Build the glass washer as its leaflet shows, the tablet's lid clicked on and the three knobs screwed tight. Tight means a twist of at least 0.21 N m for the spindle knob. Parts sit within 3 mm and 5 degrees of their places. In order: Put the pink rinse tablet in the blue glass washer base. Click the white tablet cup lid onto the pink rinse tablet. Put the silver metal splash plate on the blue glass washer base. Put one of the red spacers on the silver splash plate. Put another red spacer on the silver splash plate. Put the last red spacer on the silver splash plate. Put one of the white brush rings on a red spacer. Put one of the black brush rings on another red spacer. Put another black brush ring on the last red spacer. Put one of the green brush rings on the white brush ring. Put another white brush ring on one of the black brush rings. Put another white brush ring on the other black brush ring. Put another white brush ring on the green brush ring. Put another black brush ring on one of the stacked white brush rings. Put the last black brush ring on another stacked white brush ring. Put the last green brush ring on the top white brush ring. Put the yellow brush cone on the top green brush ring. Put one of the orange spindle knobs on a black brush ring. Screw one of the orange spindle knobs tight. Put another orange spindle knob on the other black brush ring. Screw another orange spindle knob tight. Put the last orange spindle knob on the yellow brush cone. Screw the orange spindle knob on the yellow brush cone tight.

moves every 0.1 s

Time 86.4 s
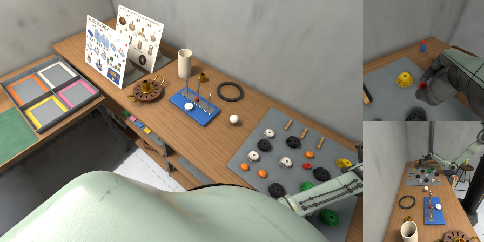C556 R670673308511591541596501473007t519537648i521573650m508554576r487551568e558653259

R461486535
R460487536500498501500
R461487537
R462488537
R462487537
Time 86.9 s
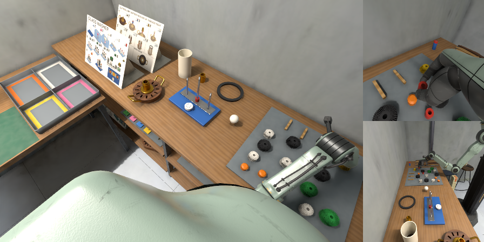C556 R648666328510591541597501474007t519537648i521573650m508554576r487551568e548656266

R461487536
R459487535500499501500
R458488535
R458488534
R458488532
